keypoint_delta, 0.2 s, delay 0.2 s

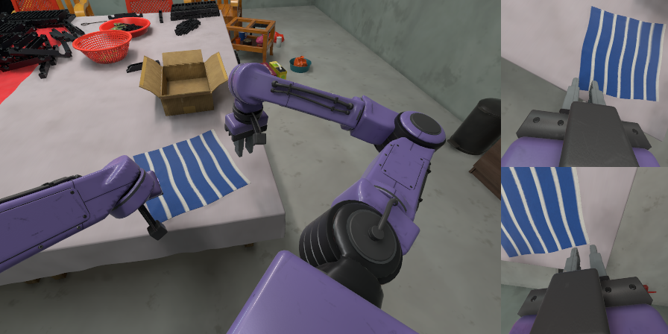R -18 454 484, -8 99 11, 87 2 48, 22. L -253 452 326, -28 81 51, 87 0 49, 22. Camera 585, 0 74 68, 100 0 0

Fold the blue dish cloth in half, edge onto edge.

R500542500 L500542500
